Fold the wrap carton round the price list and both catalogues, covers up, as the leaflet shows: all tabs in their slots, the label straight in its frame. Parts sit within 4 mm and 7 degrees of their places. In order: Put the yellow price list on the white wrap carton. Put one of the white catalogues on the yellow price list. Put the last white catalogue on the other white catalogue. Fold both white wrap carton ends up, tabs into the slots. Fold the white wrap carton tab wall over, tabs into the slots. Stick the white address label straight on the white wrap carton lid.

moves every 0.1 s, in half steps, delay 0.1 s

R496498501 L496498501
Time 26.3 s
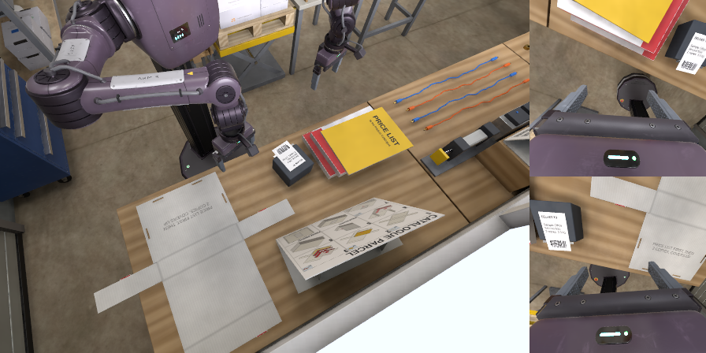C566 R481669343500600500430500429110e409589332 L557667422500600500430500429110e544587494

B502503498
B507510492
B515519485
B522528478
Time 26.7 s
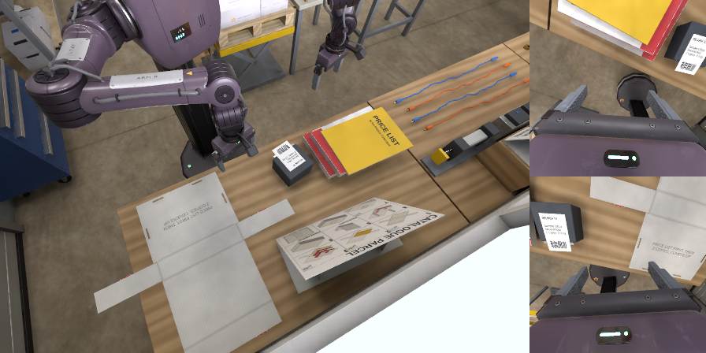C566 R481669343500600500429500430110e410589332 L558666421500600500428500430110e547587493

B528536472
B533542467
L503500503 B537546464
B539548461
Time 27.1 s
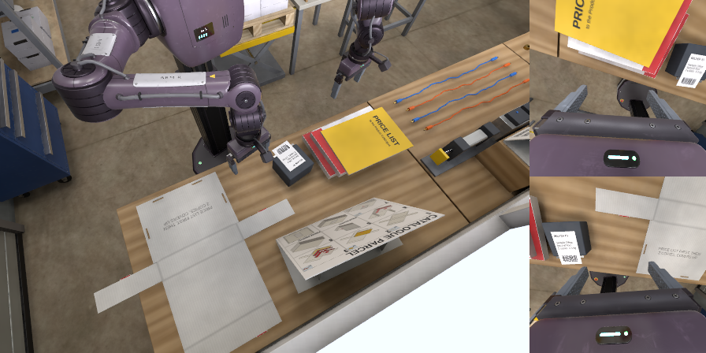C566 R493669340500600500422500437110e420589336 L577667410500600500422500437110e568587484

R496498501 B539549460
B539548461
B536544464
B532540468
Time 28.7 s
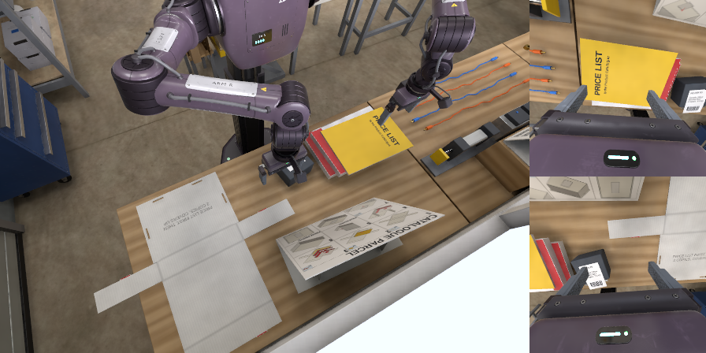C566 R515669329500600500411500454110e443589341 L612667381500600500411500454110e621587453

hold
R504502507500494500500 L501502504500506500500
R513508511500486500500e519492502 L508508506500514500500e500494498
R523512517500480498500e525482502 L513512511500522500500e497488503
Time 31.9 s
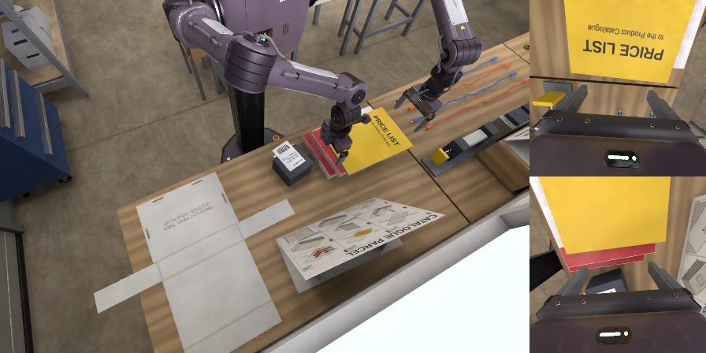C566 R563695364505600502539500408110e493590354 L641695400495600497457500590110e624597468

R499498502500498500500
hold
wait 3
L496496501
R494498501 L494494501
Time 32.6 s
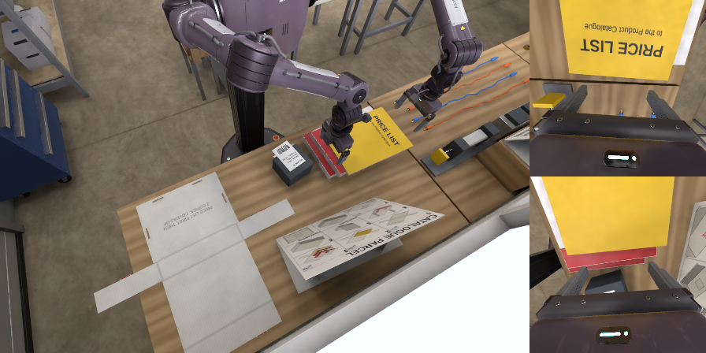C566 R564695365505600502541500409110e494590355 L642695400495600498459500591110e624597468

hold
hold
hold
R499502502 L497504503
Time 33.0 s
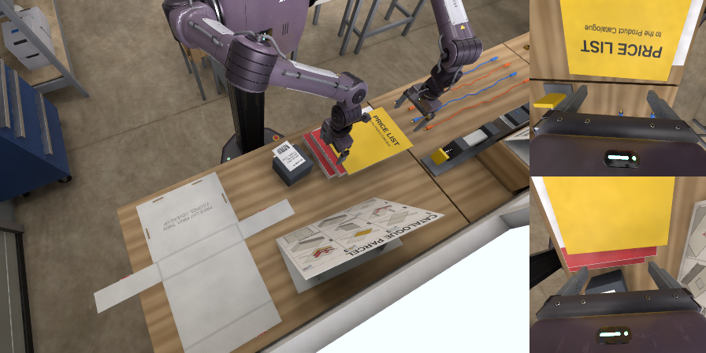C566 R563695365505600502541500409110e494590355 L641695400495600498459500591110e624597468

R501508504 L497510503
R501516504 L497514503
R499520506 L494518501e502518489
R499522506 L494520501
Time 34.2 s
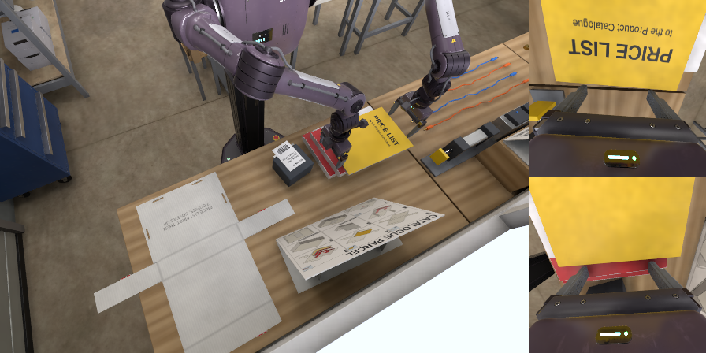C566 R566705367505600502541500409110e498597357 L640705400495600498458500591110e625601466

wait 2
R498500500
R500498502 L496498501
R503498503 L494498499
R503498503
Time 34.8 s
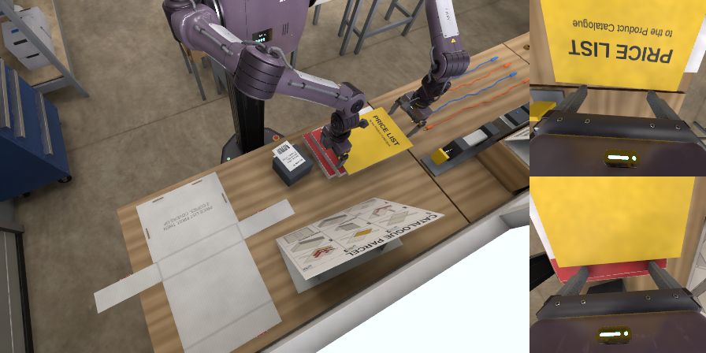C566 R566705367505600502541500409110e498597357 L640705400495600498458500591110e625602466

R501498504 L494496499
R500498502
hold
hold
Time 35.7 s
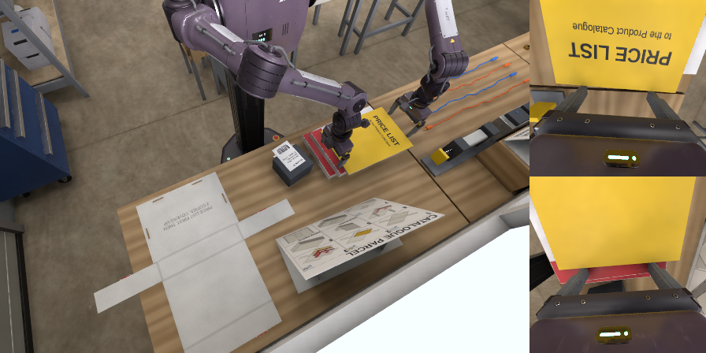C566 R567705367504600501542500409110e499598358 L639705400496600498458500591110e625601466

R510496508
hold
hold
hold
R508492508 L486494493
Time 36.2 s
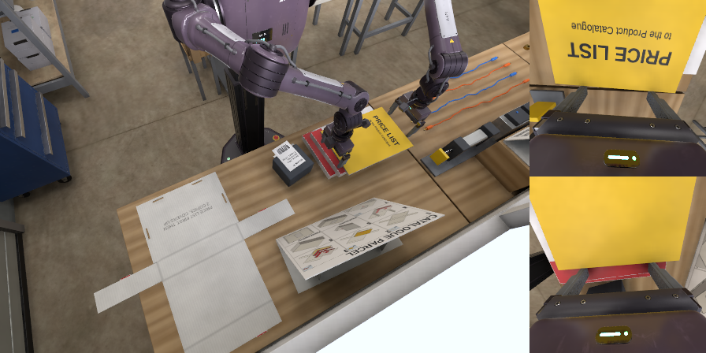C566 R567706367503600501542500409110e500598359 L639705400497600499458500591110e625601466

R508486508 L486488493
R507480513 L483480498
R505474519 L479474505
R497470521 L482470513
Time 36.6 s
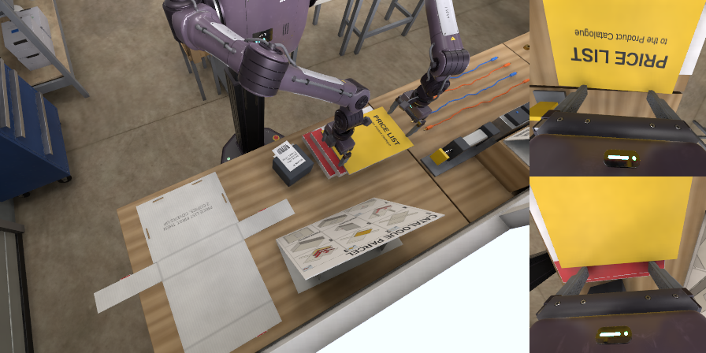C566 R568703368504600502542500409110e500597358 L637703400496600498459500591110e625601467

R490472519 L486472518
R494476518 L485476514
R499482515 L485482508
R502490510 L486488503
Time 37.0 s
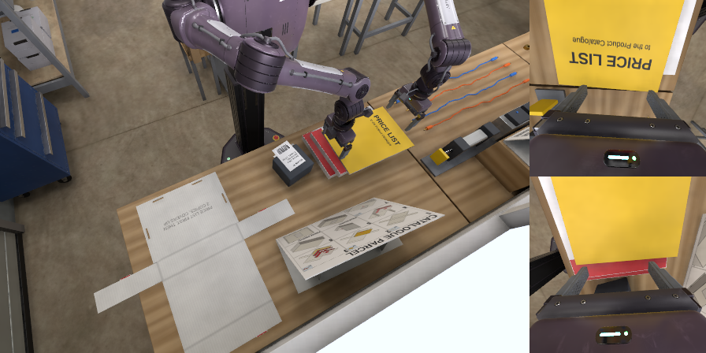C566 R567697372505600502541499409110e498593358 L635697403495600498459500591110e624600472

R499496504
hold
R496498501 L497498503
hold
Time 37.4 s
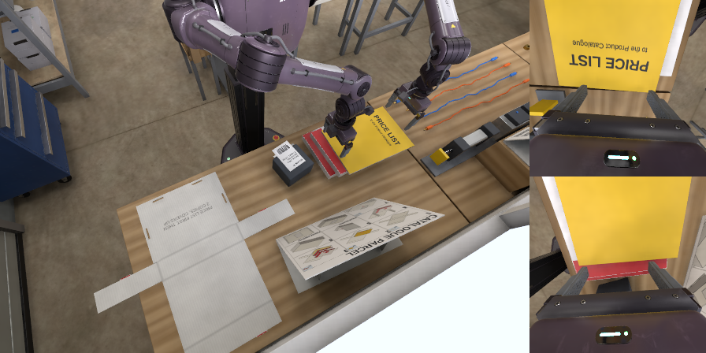C566 R568697373505600502541500409110e499593358 L634696403495600498459500591110e624600473

R498500499 L500500500
R497502495 L506502499
R493508489 L514506497
R492512483 L519510495
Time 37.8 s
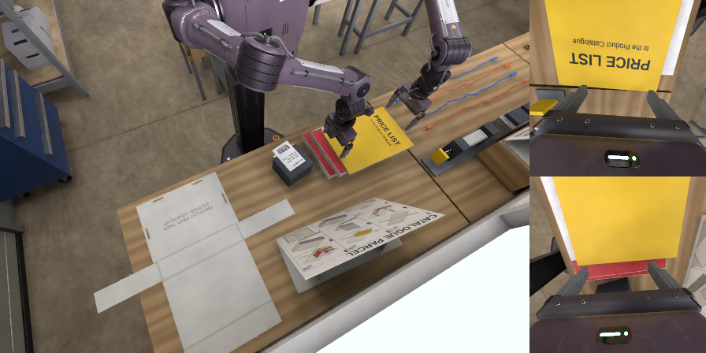C566 R568697372505600502541500409110e499593358 L635697403495600498458500591110e624600472

R493512479 L521512493
R492512477 L523512492
R494514483 L519516495
R497520495 L510520498
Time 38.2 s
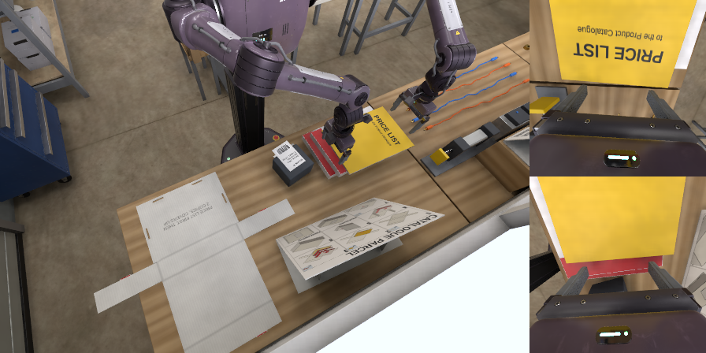C566 R567700367505600502541500409110e498595357 L641700401495600498458500591110e625601469

R499520502 L500520502
R499516502 L496518501
R498510500 L496510501
L496502501
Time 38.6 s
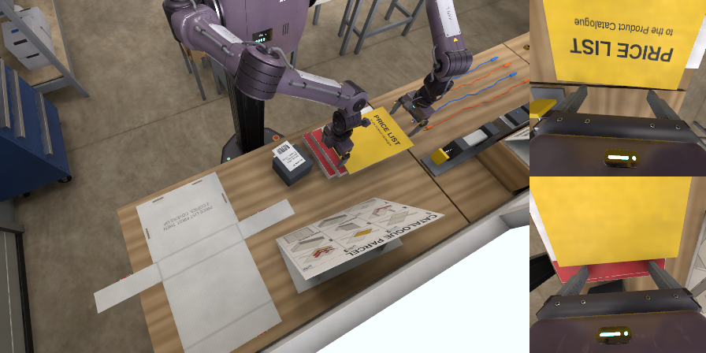C566 R567705367505600502541500409110e498598357 L641705401495600498459500591110e625602466

hold
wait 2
R497500503
L496500501
R498502500
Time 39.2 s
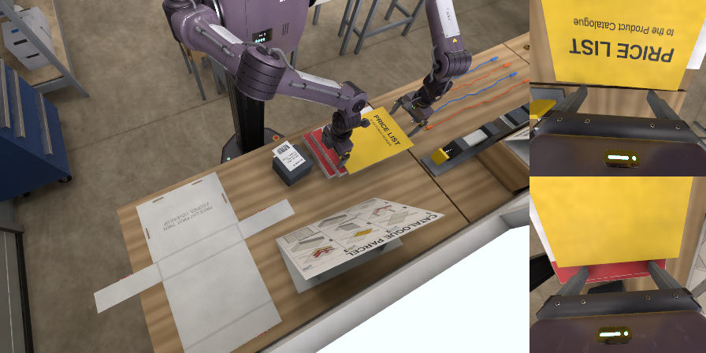C566 R567705367505600502541500409110e499598357 L641705401495600498459500591110e625602466

L498500500
R496502501 L498500500
L496500501
R496498501 L496498501
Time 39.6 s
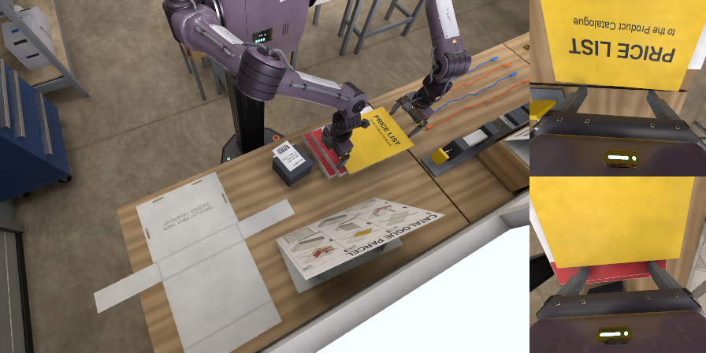C566 R567706367505600502541500409110e499599357 L641706401495600498459500591110e625602466

L498496500
hold
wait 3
R499498502 L497498503
R503498503 L492498500
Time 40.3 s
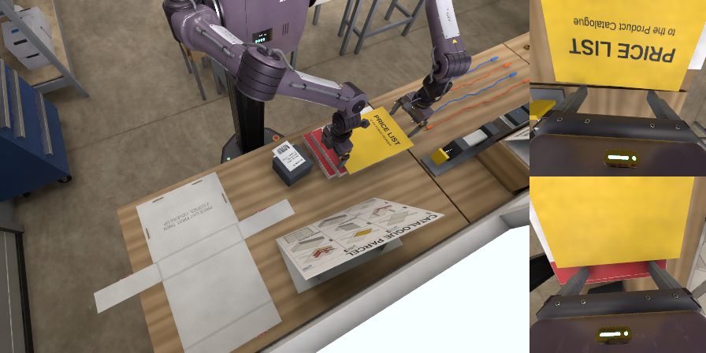C566 R567706367505600502541500409110e499599357 L641706401495600498459500591110e625602466

R506498507 L487496497
R508498506 L485496498
R510498508 L484498496
R513498509 L482498494
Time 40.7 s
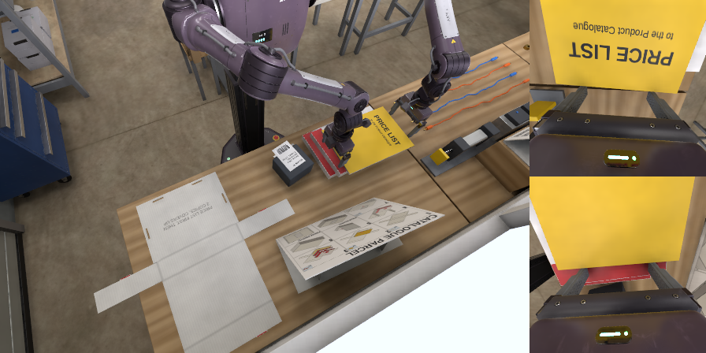C566 R568706367504600502541500409110e500599358 L640706400496600498459500591110e625602466

hold
R511498510
L484498494
hold
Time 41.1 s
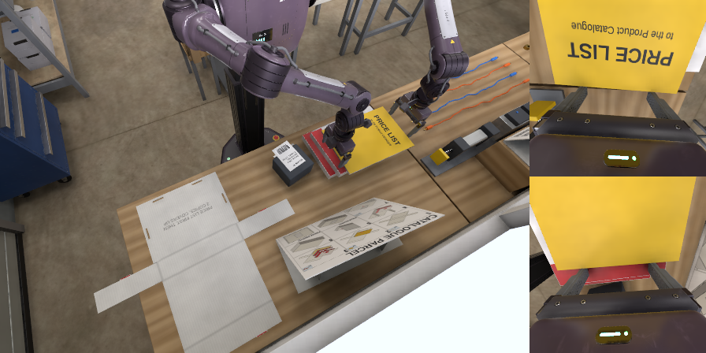C566 R568706367503600501541500409110e501599359 L640706401497600499459500591110e625602466

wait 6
R511496510 L484496494
hold
R511494510 L484494494
R511492510 L484492494
R511490510 L484490494
R511490510 L484490494
R511490510 L484492494
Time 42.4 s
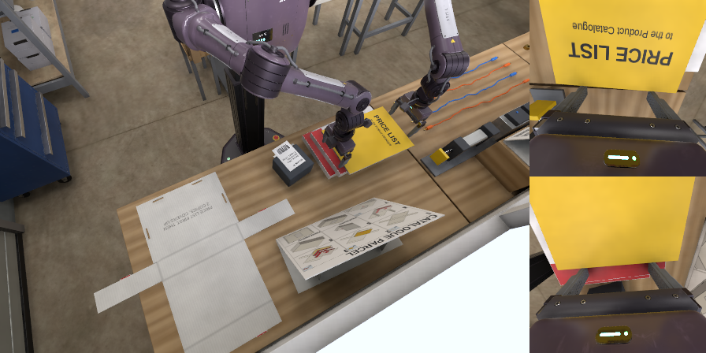C566 R568705367503600501542500409110e501599359 L640705401497600499459500591110e625602466

R511490510 L484492494
R511490510 L484492494
L484492494
R509492510 L484492494
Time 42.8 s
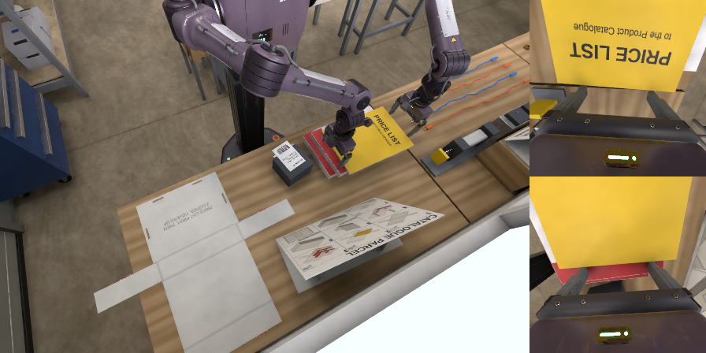C566 R568704367503600501542500409110e501598359 L640704401497600499459500591110e625602466

R509492510 L484492494
hold
R511494510
hold
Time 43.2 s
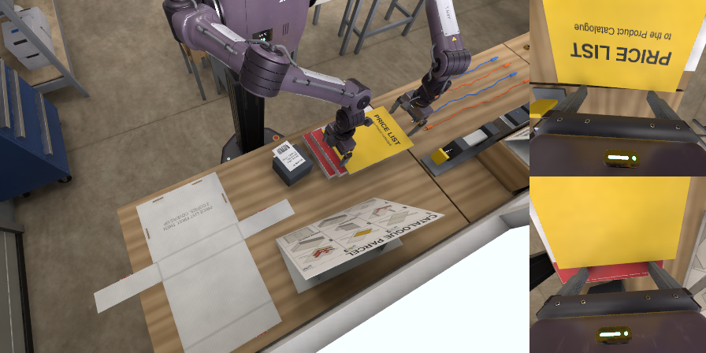C566 R568704367503600501542500409110e500598359 L640704401497600499459500591110e625602467

hold
hold
R508496508 L488496495
R506498507 L491498496
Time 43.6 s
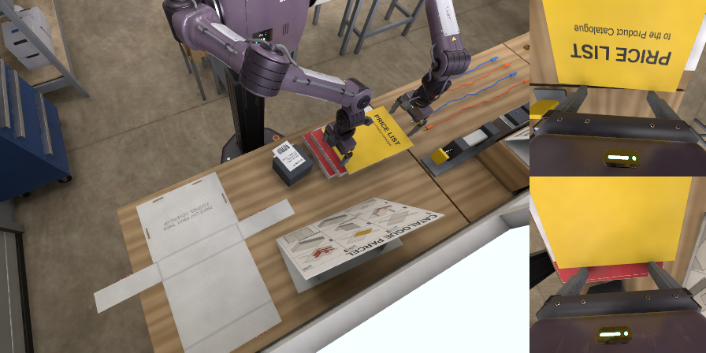C566 R568703367503600501543500410110e501598359 L640704400497600499460500592110e625602467

R499500504 L496498499
R494496501 L499496502
R492484500 L501484504
R493474498 L501474504
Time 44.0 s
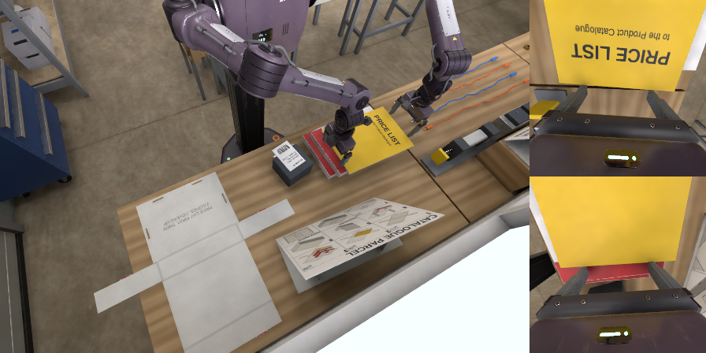C566 R568703368504600502542500409110e499598358 L640703400496600498460500592110e625602467

R496480501502508500500 L496478501500492502500
R500492502502516500500 L494490501500484502500
R505496503504524499500 L492496500503476503500
R508494506506530499500 L487496497503470503500
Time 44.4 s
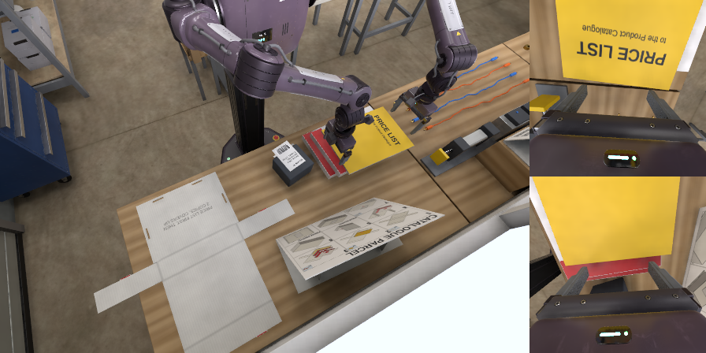C566 R568700367505600502536500407110e498596357 L640700400495600497454500589110e625601468

R506494507506534499500 L486494495503466503500
R506494507504534499500 L487492497503466503500
R506494507504532499500 L485492498503468503500
R508494506506532501500 L485494499503468505500
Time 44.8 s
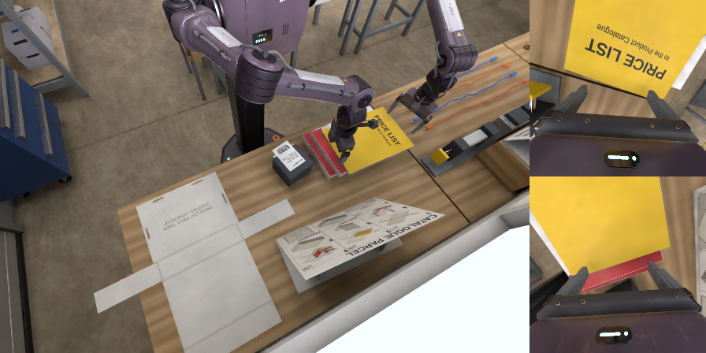C566 R570699368507600505512504401110e497599356 L638699399492600498433496574110e625602467

R508496506506534501500e507510504 L487494499503466505500
R508496506504534499500 L486494495503466503500
R506494507504532499500 L486494495503468503500
R505494505506532499500 L485494498503468503500
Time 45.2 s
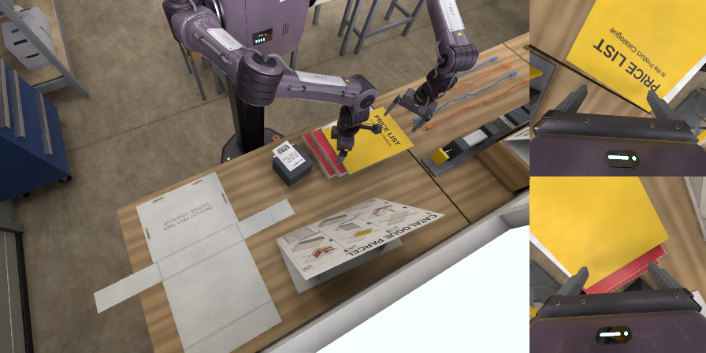C566 R573698370508599507486508401110e498601356 L636698398489599498416492554110e625603467

R505494505506534499500 L485494498501466504500
R505494505506534499500 L487494497501466504500e499496496
R508494506506532499500 L487494497503468505500
R508494506504532499500 L486494495503468505500
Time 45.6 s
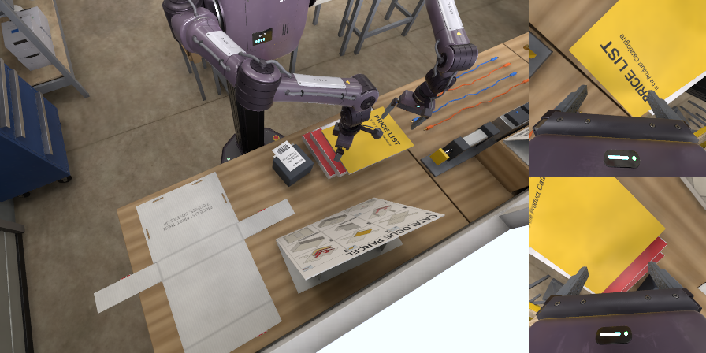C566 R575697371511599509461512409110e497604355 L633697398487599497406488531110e625603467

R508494506504532499500 L486494495503468503500
R508494506506532499500 L487494497503468503500
R505494505506534499500 L487492497503466503500
R505494505504534499500 L487492497503466503500
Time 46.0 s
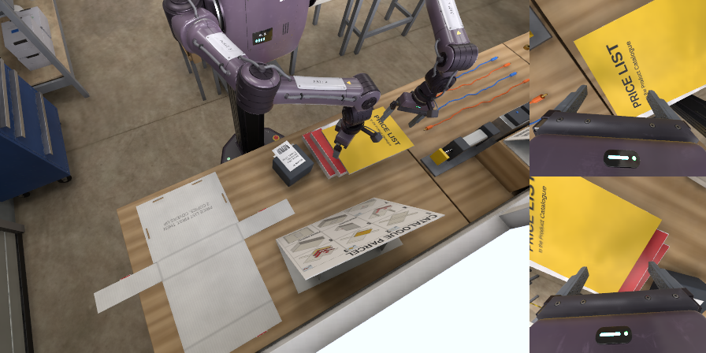C566 R577696372514599509440516422110e497607355 L631696396484599496401485506110e625603467

R508496506504532499500e508506506 L487494497501468504500
R508494508506532499500e505504505 L486494495501468506500
R508494506506534499500 L486494495503468505500
R507494504504532499500 L487494497503468503500
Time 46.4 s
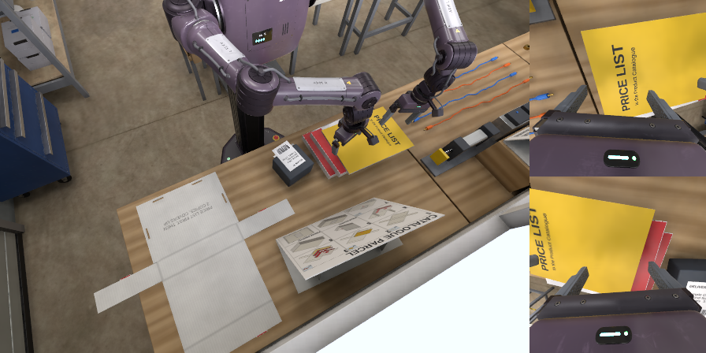C566 R580695373517598509422519441110e497609355 L629695395482598493404481480110e625604469

R505494503504526499500 L489494497503474503500
R501496504504518499500 L492496500500482502500
R499498502502508500500 L494496499500490500500
R498498500500502500500
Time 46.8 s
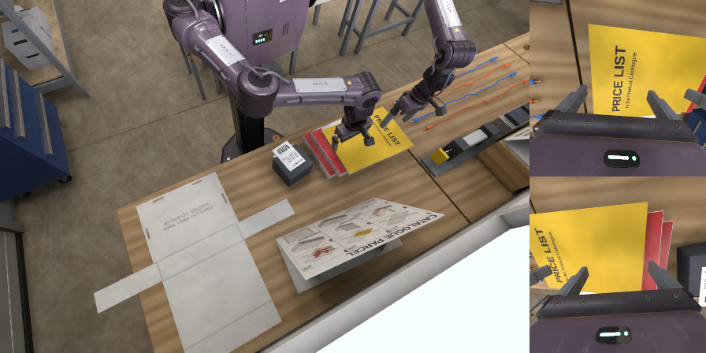C566 R581694374519598509411521459110e497611355 L627695394482598491411480460110e625605470

hold
hold
R496504501 L498504500
R497510503 L498508500
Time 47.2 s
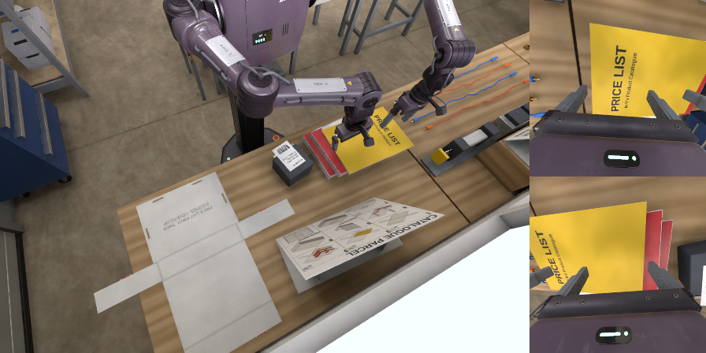C566 R582694373519598509411521459110e497611355 L627695394482598491411480459110e625605470

R497516503 L498514500500502500500
R496520501500502500500 L498520499
R498522500 L496522499e500498484
R500522502 L494520499e502500485
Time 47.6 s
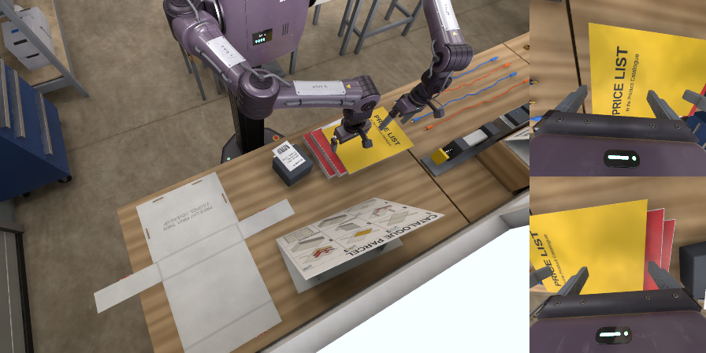C566 R581698374519598509411521460110e497613356 L627698394481598491411479460110e625606468

R501516504e507522511 L494514499
R501510504e504522509 L494512501
Re504514507
hold
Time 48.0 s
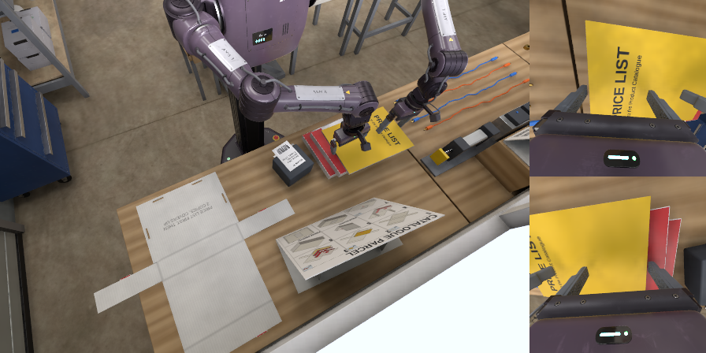C566 R582702374519598509411521460110e498617357 L626702394481598491411479460110e625606467

R496498501
hold
hold
R501498504 L493498498
R505498505 L489498497
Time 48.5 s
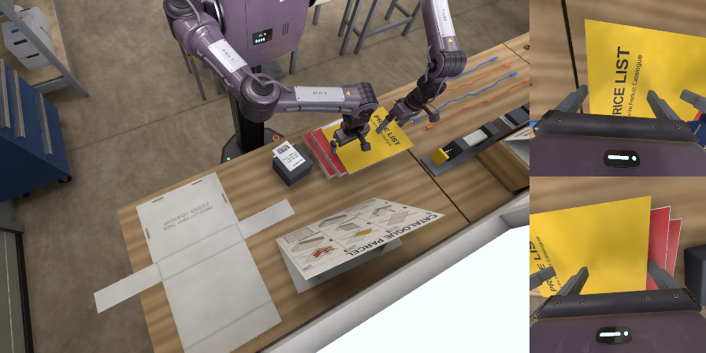C566 R582702374519598509411521460110e498617357 L626702393481598491411480460110e625606467

R508498506 L487498497
R510498508 L483498496
hold
L484496496
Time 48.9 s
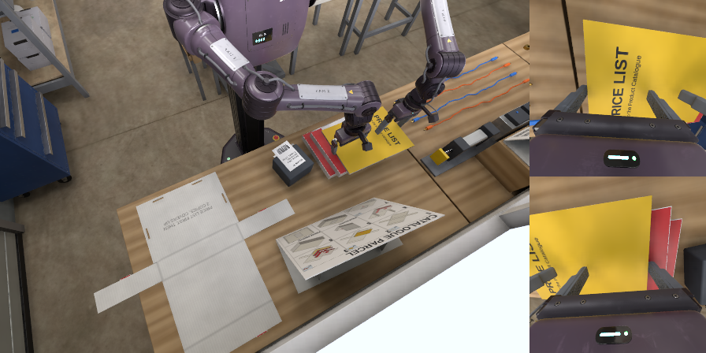C566 R583703374517598508410518460110e500617359 L626703393483598492410481460110e625606467

R508496508
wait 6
R508494508
L486494495
R510492508 L484492494
R511488510 L484490496
R511486510 L484488496
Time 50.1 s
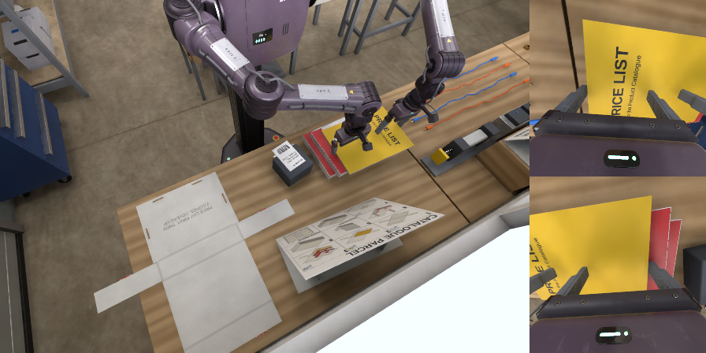C566 R583703374516598507410518460110e500617359 L626702393483598492410482459110e625606467

R509486512 L484488496
R509488512 L484490496
R509490510
L484494494
